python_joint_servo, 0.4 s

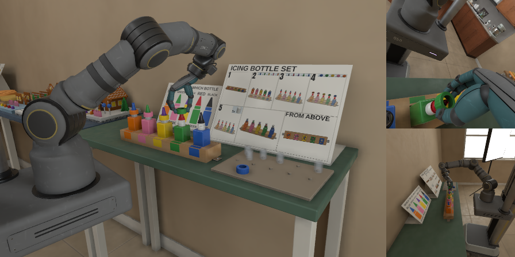R joints 45 52 71 77 -16 101 -116, 439 31 143, 0 0 -100, -77 63 0, 25, tips 13 20 104, 20 58 106, 5 59 105. Torso joints 509. Base. Camera -98 -661 329, 62 74 -28, 76 -65 -4
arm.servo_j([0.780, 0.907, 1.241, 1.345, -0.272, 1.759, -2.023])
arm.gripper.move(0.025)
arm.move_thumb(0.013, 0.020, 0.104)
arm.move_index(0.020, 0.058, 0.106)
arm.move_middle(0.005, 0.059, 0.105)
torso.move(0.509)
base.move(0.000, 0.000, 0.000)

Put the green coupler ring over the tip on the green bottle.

arm.servo_j([0.704, 0.964, 1.222, 1.320, -0.375, 1.832, -2.184])
arm.gripper.move(0.010)
arm.move_thumb(0.014, 0.036, 0.100)
arm.move_index(0.019, 0.050, 0.103)
arm.move_middle(0.005, 0.051, 0.102)
